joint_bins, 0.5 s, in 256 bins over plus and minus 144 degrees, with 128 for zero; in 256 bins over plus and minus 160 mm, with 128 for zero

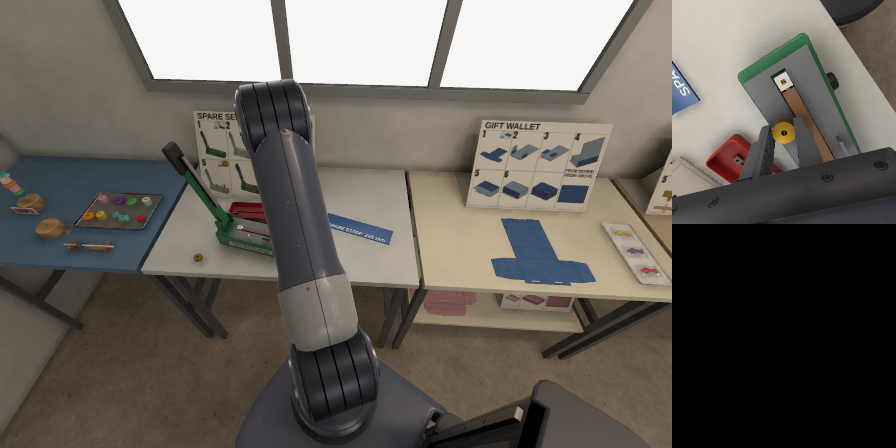R joints 35 54 83 0 43 -43, 456 -282 833, -1 0 -100, -14 99 0, 24. Torso joints 530. Base. Camera -13 91 1551, 39 -51 -77, -80 -60 0

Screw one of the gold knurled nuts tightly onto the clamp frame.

128 128 128 128 128 185 31 128 128 128 128
